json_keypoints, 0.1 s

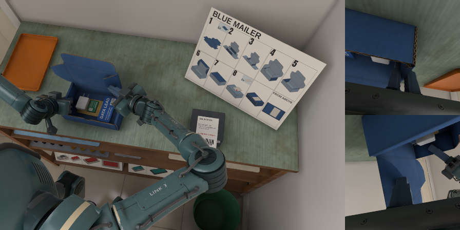R 480 15 125, 21 92 -34, -98 22 -1, 0. L 396 179 47, 60 15 -79, -24 97 0, 9. Base. Camera 146 -380 984, 36 17 -92, 44 -90 1
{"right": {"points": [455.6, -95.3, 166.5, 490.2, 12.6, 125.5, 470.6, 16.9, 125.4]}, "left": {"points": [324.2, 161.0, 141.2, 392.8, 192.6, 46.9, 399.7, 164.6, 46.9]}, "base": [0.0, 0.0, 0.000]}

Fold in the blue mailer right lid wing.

{"right": {"points": [463.7, -83.4, 165.5, 501.0, 23.5, 124.5, 481.6, 28.3, 124.4]}, "left": {"points": [324.4, 161.5, 138.4, 394.1, 188.1, 43.9, 398.7, 168.6, 43.9]}}
